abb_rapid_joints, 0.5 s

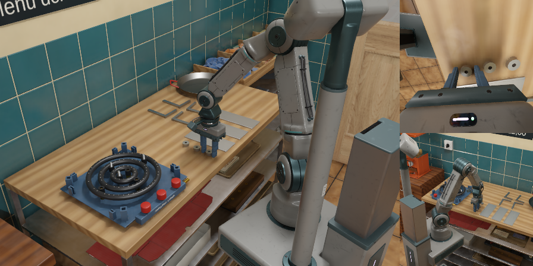R joints 31 20 37 127 -20 39 -81, 444 5 16, 0 0 -100, 98 18 0, 38. Torso joints 456. Base. Camera -450 825 845, 64 -56 -53, -66 -76 0
MoveAbsJ [31.4,20.5,36.8,126.7,-19.5,38.5,-81.1], vmax, fine, tool0;
g_MoveTo 37.7;
Set_torso [455.8];
Set_base [0.0,0.0,0.0];

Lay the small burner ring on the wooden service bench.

MoveAbsJ [29.3,12.5,41.2,121.0,-11.0,49.9,-76.3], vmax, fine, tool0;
g_MoveTo 99.8;
Set_base [0.0,0.1,0.0];
